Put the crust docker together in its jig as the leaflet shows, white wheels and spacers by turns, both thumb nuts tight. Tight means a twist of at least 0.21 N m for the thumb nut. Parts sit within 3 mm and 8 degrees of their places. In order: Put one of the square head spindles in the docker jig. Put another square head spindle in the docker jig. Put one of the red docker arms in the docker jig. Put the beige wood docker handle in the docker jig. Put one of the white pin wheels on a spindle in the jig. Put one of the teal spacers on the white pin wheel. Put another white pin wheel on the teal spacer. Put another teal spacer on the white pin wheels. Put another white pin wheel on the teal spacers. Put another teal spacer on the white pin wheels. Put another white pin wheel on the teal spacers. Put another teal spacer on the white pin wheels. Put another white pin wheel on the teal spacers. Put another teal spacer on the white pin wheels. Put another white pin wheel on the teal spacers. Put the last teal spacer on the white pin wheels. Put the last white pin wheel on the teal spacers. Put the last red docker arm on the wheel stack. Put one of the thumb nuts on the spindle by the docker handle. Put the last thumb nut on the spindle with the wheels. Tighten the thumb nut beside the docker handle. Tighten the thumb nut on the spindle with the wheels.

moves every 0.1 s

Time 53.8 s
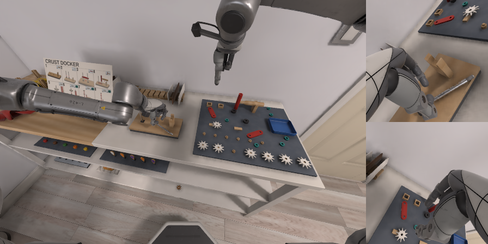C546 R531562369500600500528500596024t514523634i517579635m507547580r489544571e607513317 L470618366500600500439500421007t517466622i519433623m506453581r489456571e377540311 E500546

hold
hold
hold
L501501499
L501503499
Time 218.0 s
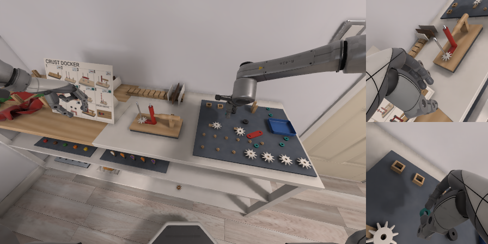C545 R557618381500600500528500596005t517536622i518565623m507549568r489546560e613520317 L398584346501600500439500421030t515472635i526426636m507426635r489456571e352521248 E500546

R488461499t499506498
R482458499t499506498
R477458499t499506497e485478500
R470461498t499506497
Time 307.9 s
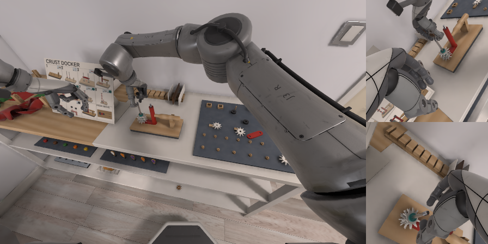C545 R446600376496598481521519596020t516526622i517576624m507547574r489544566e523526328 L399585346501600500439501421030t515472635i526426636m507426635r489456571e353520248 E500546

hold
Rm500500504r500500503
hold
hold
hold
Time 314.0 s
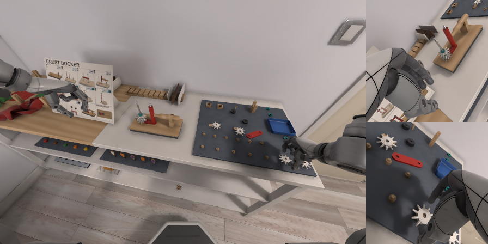C545 R608627323500600500517500599028t515520622i517582624m507547580r489543571e652526245 L398584346500600500439500421030t515472635i526426636m507426635r489456571e352521249 E500546

R500504499
R500505499
R500505499
R501505499
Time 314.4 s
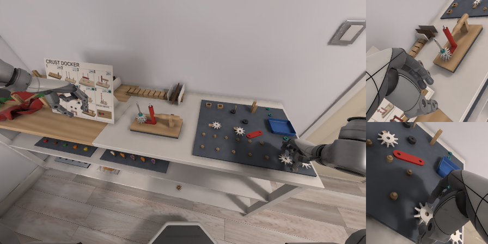C545 R608629323500600500517500599028t515520622i517582624m507547580r489543571e652525247 L398584346500600500439500421030t515472635i526426636m507426635r489456571e352521249 E500546

R501504499
R500503499
hold
R500500499
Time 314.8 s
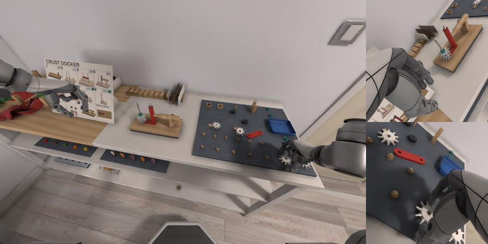C545 R608631323500600500517500599028t515520622i517582624m507547580r489543571e652525249 L398584346500600500439500421030t515472635i526426636m507426635r489456571e352521248 E500546

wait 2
Rt500504500i500496500
Rt501505500i501495500
Rt501505500i501495500
Rt501504500i501495500
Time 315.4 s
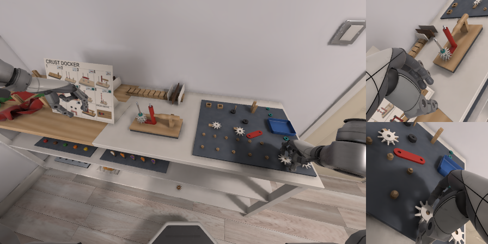C545 R608631323500600500517500599023t515524622i517578624m507547580r489543571e652525249 L398584346500600500439500421030t515472635i526426636m507426635r489456571e352521249 E500546

Rt500504500i500495500
Rt501504500i500495500
Rt501505500i501495500
Rt501505500i501494500
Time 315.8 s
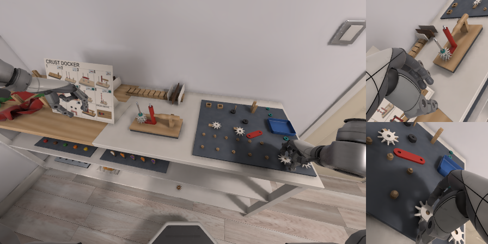C545 R608631323500600500517500599019t516526622i517574624m507547580r489543571e652525249 L398584346500600500439500421030t515472635i526426636m507426635r489456571e352521249 E500546

Rt501505500
Rt501506499i501493499
Ri501493499
Rt501506499i501493499
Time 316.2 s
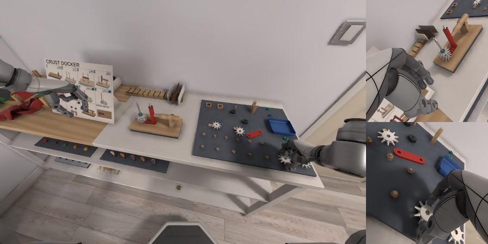C545 R608631323500600500517500599017t516526623i518572625m507547580r489543571e652525249 L398584346500600500439500421030t515472635i526426636m507426635r489456571e352521249 E500546

Ri501493499
R500499499i501492499
hold
R500498499i501491498
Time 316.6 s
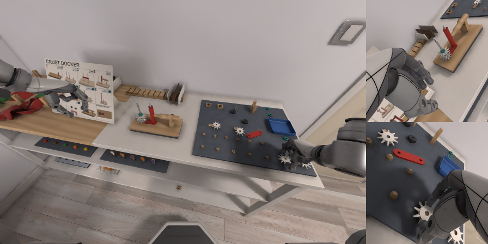C545 R608630323500600500517500599015t516527623i518571626m507547580r489543571e652525248 L398584346500600500439500421030t515472635i526426636m507426635r489456571e352521249 E500546

Rt501506500i501491498
R500498499i501491498
R500497499t501507499i501491498
R500496499t501508499i501490498
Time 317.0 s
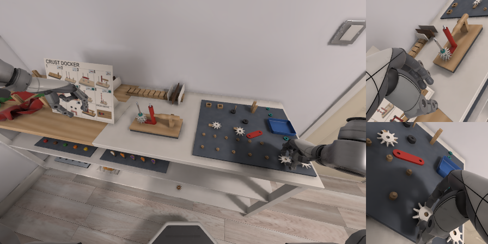C545 R608630323500600500517500599015t516527624i518569626m507547580r489543571e652525247 L398584346500600500439500421030t515472635i526426636m507426635r489456571e352521248 E500546

R499496499i502490497
R499495499i502489497
R500495499t502510498i502488497
R501494499
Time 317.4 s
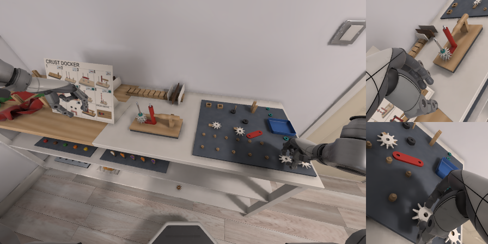C545 R608628323500600500517500599015t515526625i518568627m507547580r489543571e652525246 L398584346500600500439500421030t515472635i526426636m507426635r489456571e352521248 E500546

R500494499i502488497
R500495499
hold
hold
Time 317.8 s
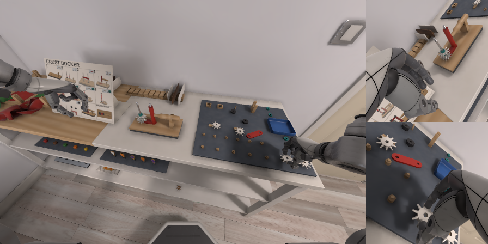C545 R608626323500600500517500599015t515526625i519567628m507547580r489543571e652526244 L398584346500600500439500421030t515472635i526426636m507426635r489456571e352521249 E500546

Rt502512497i501488495
hold
R500498499
R499494500
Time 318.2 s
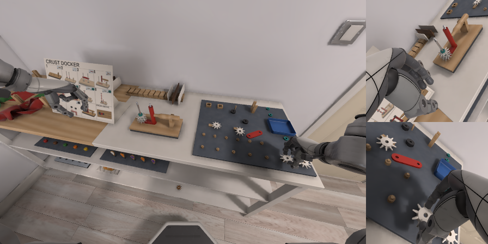C545 R608626323500600500517500599015t515526625i518567628m507547580r489543571e652526244 L398584346500600500439500421030t515472635i526426636m507426635r489456571e352521249 E500546

R497489500
R496484500i501491496
R495478500t502508497i502490495
R493471502t502512496i503486493m500500498r500500499
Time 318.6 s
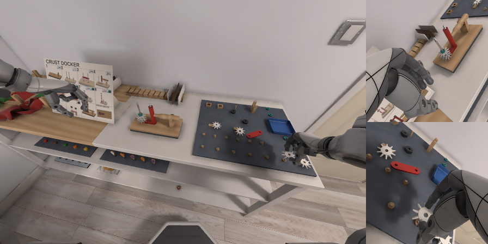C545 R606618323500600500517500599015t515526624i518567627m507547580r489543571e652526240 L398584346500600500439500421030t515472635i526426636m507426635r489456571e352521249 E500546

R490465503t502515495i503483492m500500496r500500497
R486460504t502516495
R481457506t502516495m500500496r500500497
R474458509t502516495m500500497r500500497
